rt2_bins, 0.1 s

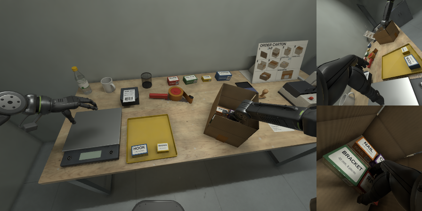R 532 -426 913, -25 1 -97, 86 -46 -22, 65, tips 12 1 104, 17 78 106, 3 80 105, -11 78 102, -23 79 90. L 439 301 1131, 15 -21 -97, -56 79 -26, 81, tips 12 10 103, 18 -89 104, 3 -90 105, -10 -90 102, -23 -88 86. Base. Head 0 49. Camera 132 0 1539, 66 0 -75, 0 -100 0

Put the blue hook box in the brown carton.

0 127 128 133 128 128 128 49 128 128 128 128 128 128 128 127 128 128 128 128 128 128 128 128 128 128 128 128 128 0 128 128 128 128 128 128 128 128 128 128 128 128 128 128 128 128 128 128 128 128
